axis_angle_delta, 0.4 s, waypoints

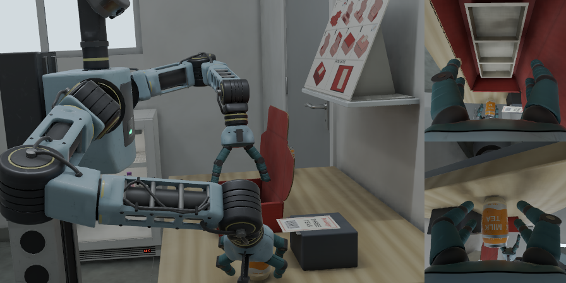R 371 -348 42, 18 68 -71, -97 25 0, 70, tips 19 -43 131, 19 43 131, -19 43 131, -19 -44 131. L 386 11 109, 0 -22 -98, 100 5 -1, 112, tips 19 66 131, 19 -66 131, -19 -66 132, -19 66 131. Base. Camera 263 -1207 433, 5 98 -18, 100 -6 -5

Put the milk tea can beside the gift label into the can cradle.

right position: 0.2 0.9 -0.5; rotation: 0.25 -0.63 -0.74 0.2; gripper: 7.0; thumb: 0.0 0.0 0.0; index: 0.0 0.0 0.0; middle: 0.0 0.1 0.0; ring: 0.0 0.0 0.0
left position: 0.0 0.0 0.0; thumb: 0.0 0.0 0.0; index: 0.0 0.0 0.0; middle: 0.0 0.1 0.0; ring: 0.0 0.0 0.0
base: 0.0 0.0 0.0
